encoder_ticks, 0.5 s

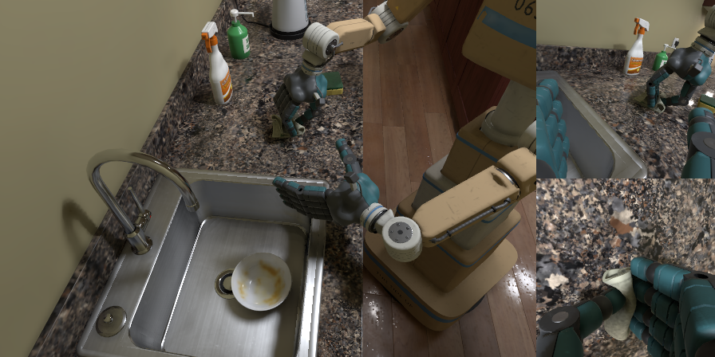R joints 3 33 109 -154 94 -149, 463 -417 906, 27 -10 -96, 89 -35 29, 4, tips 0 -13 177, 43 16 183, 14 16 183, -14 16 183, -43 16 183. L joints 48 -4 26 91 -74 -5, 594 -168 989, 0 -99 -11, -97 -2 23, 156, tips 0 97 180, 43 -93 183, 14 -93 183, -14 -93 183, -43 -93 183. Torso joints 636. Camera 974 258 1650, -32 -56 -77, -81 58 -8
2085,2424,3286,296,3119,353,4,0,-13,177,43,16,183,14,16,183,-14,16,183,-43,16,183,2593,1999,2343,3087,1206,1989,156,0,97,180,43,-93,183,14,-93,183,-14,-93,183,-43,-93,183,636

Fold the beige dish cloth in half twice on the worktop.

2152,2463,3250,378,3206,401,0,0,-1,172,43,9,181,14,9,181,-14,9,181,-43,9,181,2592,1999,2345,3087,1206,1990,156,0,97,180,43,-93,183,14,-93,183,-14,-93,183,-43,-93,183,636
